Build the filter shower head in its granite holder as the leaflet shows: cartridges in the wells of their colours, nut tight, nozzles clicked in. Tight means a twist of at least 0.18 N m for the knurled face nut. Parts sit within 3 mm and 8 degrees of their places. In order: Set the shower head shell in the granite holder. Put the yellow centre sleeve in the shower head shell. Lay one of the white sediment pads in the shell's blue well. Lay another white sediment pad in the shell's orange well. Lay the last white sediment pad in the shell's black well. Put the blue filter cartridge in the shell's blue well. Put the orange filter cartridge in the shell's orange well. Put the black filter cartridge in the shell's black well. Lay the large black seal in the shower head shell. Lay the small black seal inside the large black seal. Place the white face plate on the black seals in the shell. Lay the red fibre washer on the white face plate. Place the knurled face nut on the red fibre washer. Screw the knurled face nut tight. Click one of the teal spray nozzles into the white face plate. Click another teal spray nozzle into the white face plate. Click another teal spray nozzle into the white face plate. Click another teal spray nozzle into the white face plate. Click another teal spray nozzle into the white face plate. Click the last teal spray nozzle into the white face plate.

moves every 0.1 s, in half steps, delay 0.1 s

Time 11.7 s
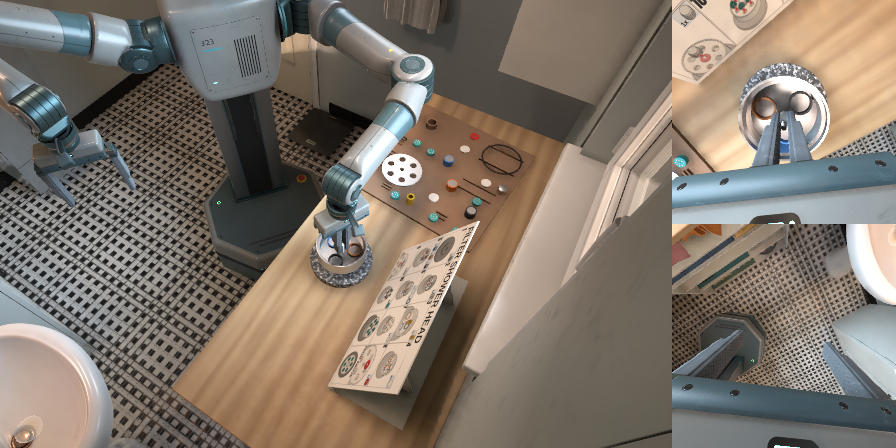C557 R356710410500600500406500466128e291622461 L499753396499600500415500447011e543677469

hold
L501500501500500500515
hold
hold
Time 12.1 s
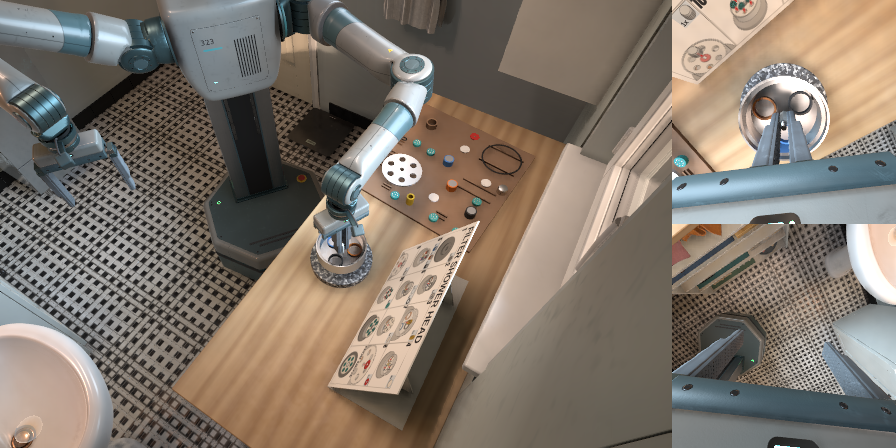C557 R356710410500600500406500466128e291622461 L499753396500600500415500447020e543677469

hold
L501486504
L501464504
L501432504e496462499
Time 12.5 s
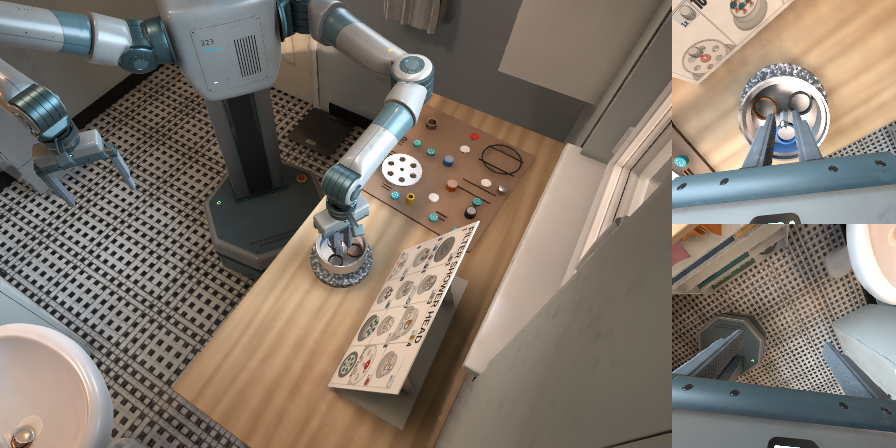C557 R356711410500600500406500466128e291622461 L499753396500600500415500447026e543677469

L504406507e497446503
L524410524
L553438552
L579476574
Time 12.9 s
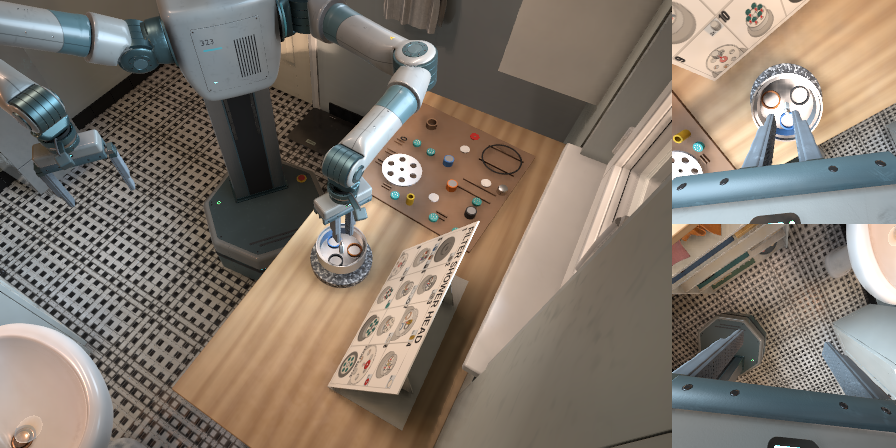C557 R356711410500600500406500466128e291622461 L501738398500600500415500447026e544668470

L590506585
L593526588
L590536588
L590538585501500499508e568518588
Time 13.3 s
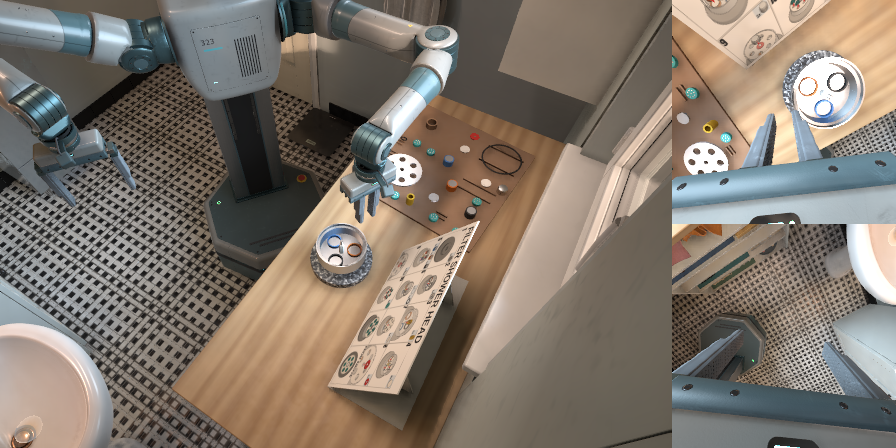C557 R357710410500600500406500466128e291622461 L517739412500600500415499447026e558668484

L590540585
L590540585
L589540587
L587540585
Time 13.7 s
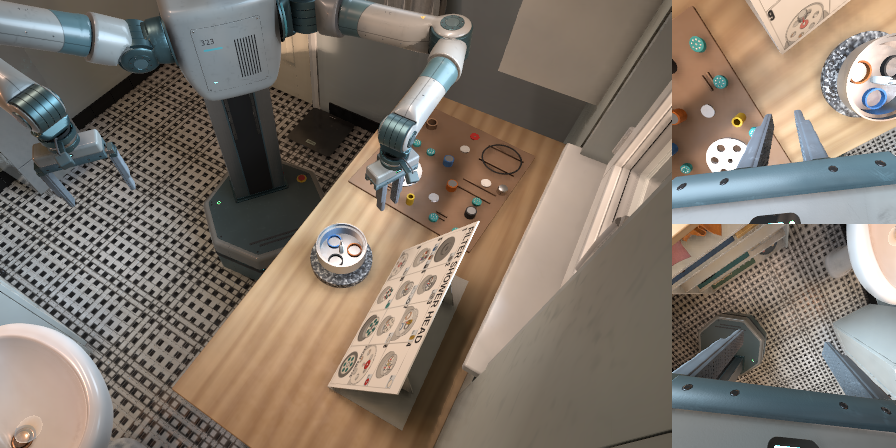C557 R356710410500600500406500466128e291622461 L533747427500600500415500447034e570672501

L583542581
L573540568
L556540554
L536530535500500500500
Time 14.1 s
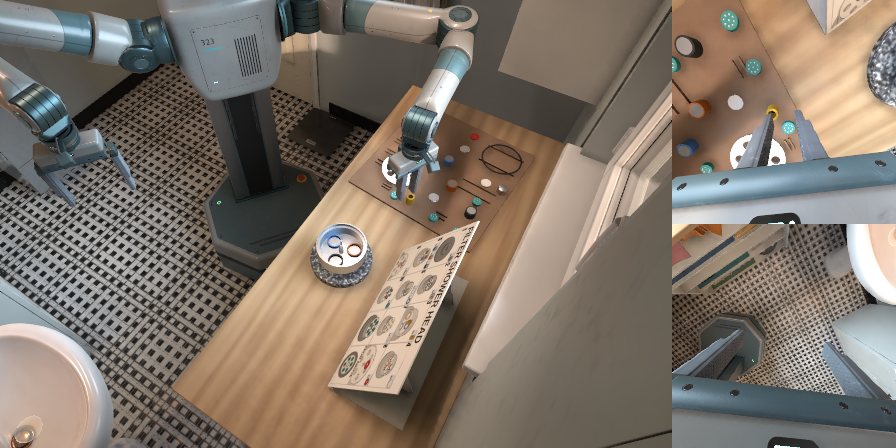C557 R357710410500600500406500466128e291622461 L547754441500600500415500447034e578677518

hold
L504504507
hold
hold
hold
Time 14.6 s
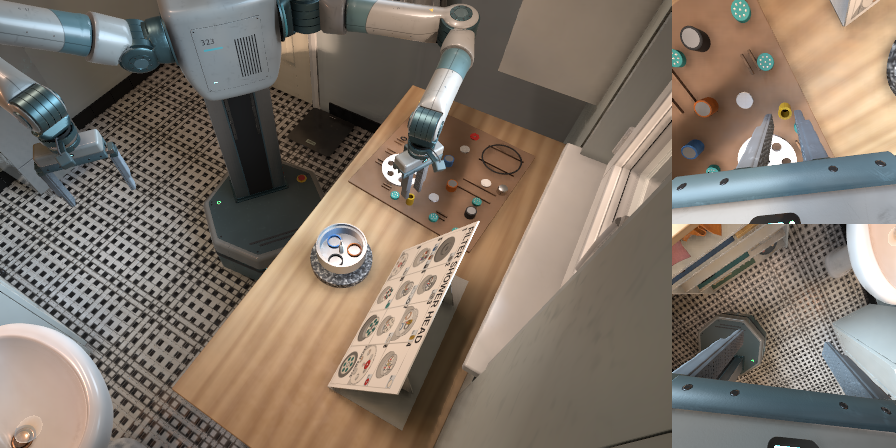C557 R357710410500600500406500466128e291622460 L550758444500600500415500447034e579679523

hold
hold
L497500500
hold
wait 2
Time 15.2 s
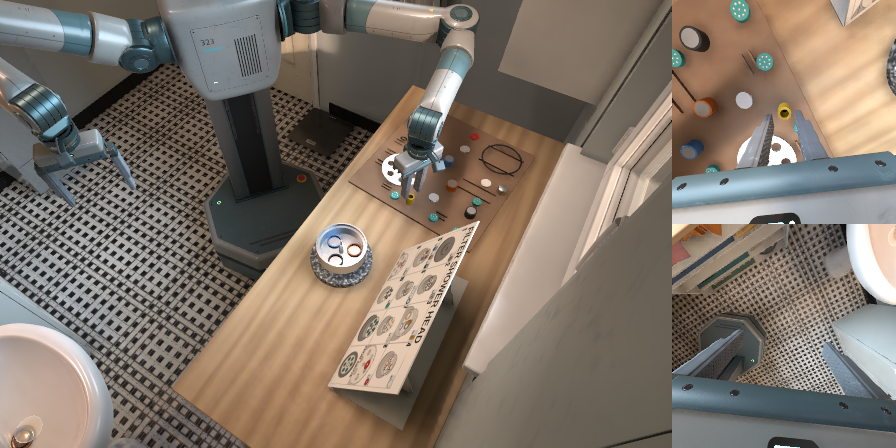C557 R357710410500600500406500466128e291622460 L550758444500600500415500447034e579679523

L500500497e497492492
L501502493e496494487
L503508494
L500516497
L500520500
